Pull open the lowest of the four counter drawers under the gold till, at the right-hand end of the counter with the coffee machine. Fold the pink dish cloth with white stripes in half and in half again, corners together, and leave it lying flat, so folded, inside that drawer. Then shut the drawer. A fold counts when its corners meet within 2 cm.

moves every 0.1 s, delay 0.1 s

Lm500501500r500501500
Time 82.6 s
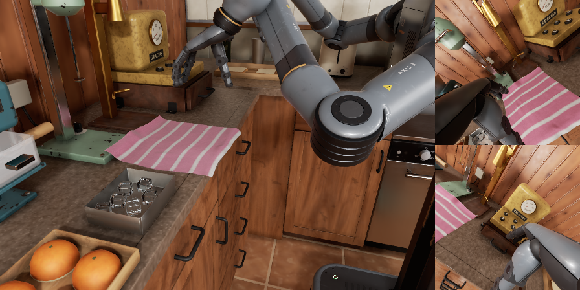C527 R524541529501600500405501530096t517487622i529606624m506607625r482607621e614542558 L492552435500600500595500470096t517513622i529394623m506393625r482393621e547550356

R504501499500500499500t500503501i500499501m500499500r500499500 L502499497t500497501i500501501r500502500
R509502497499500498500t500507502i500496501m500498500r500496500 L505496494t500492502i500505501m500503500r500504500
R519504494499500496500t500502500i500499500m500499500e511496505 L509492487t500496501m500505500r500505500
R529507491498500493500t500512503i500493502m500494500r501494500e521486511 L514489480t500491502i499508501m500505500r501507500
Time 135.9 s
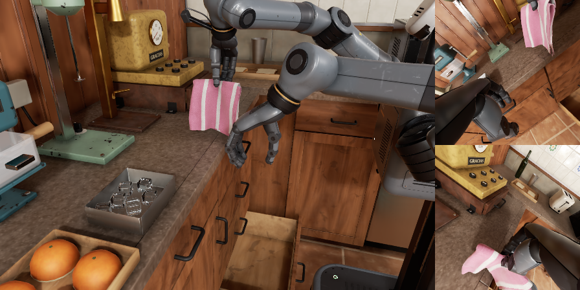C527 R499560466486598483527520594000t515539624i524552625m506553624r487548621e580528484 L520584396509600498595491471042t517483623i526424625m506424625r485424621e605537327

Re500500501
hold
hold
hold
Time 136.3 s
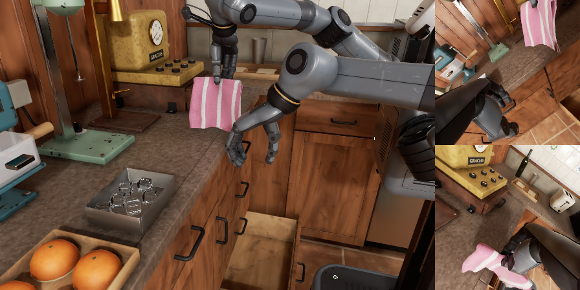C527 R499559466487598483527520594000t515539623i524552625m506553624r487548621e580528484 L520584396509600498595491471042t517483623i526424625m506424625r485424621e605537327

hold
hold
hold
hold
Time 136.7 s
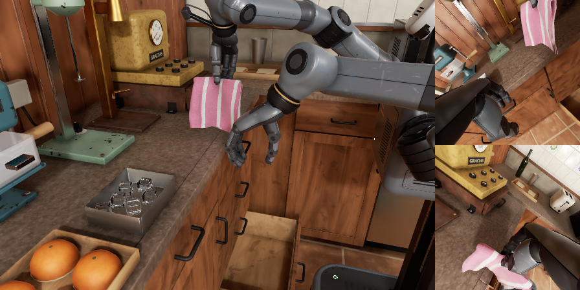C527 R499559466487598483527520594000t515539623i524552625m506553624r487548621e580528484 L520584396509600498595491471042t517483623i526424625m506424625r485424621e605537327

hold
hold
hold
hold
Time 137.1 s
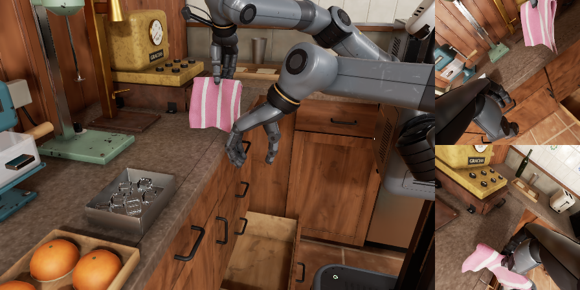C527 R499559466487598483527520594000t515539623i524552625m506553624r487548621e580528484 L520584396509600498595491471042t517483623i526424625m506424625r485424621e605537327

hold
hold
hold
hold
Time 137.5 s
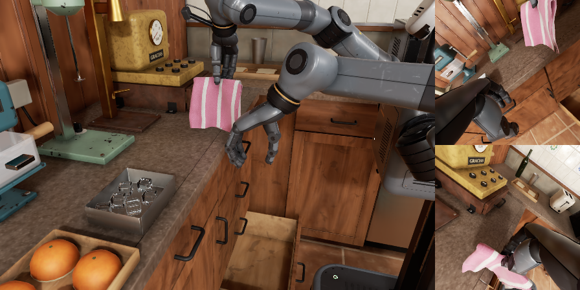C527 R499559466487598483527520594000t515539623i524552625m506553624r487548621e580528484 L520584396509600498595491471042t517483623i526424625m506424625r485424621e605537327

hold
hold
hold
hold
